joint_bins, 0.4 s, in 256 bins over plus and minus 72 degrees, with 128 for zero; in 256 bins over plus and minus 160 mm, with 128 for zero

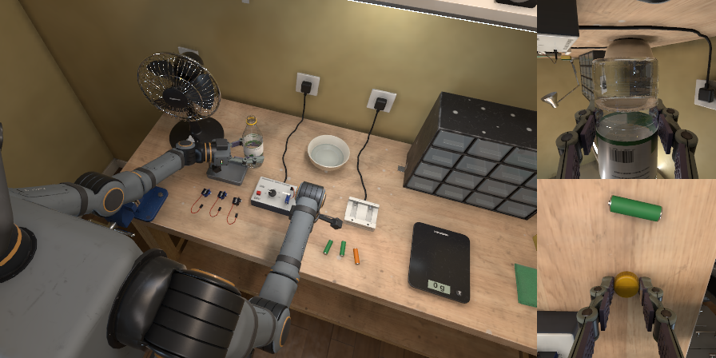R joints 9 12 87 12 -95 -91, 471 -289 23, 0 0 -100, -100 0 0, 31. L joints 37 -9 29 89 -51 -112, 667 -70 120, 49 -85 -18, 87 50 0, 58. Torso joints 891. Camera 14 -331 971, 54 18 -82, 32 -95 0

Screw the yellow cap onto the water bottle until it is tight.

128 128 128 128 128 128 0 128 128 128 128 128 128 118 128
